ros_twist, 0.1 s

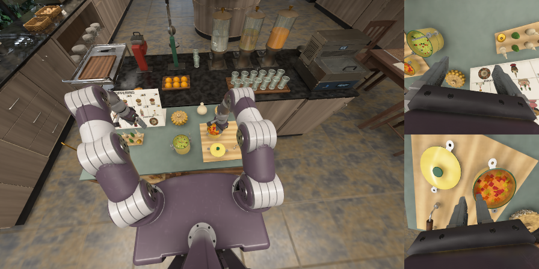R 510 -178 125, -1 0 -100, 87 49 0, 22. L 524 341 255, 0 -18 -98, 46 87 -16, 94. Base. Camera 12 -6 940, 51 -5 -86, -10 -100 0

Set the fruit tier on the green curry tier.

right_twist: {linear: {x: 0.021, y: -0.020, z: -0.036}, angular: {x: 0.00, y: 0.00, z: 0.00}}
right_gripper: {position: 0.022}
left_twist: {linear: {x: 0.000, y: 0.000, z: 0.000}, angular: {x: 0.00, y: 0.00, z: 0.00}}
left_gripper: {position: 0.094}
cmd_vel: {linear: {x: 0.000, y: 0.000}, angular: {z: 0.00}}
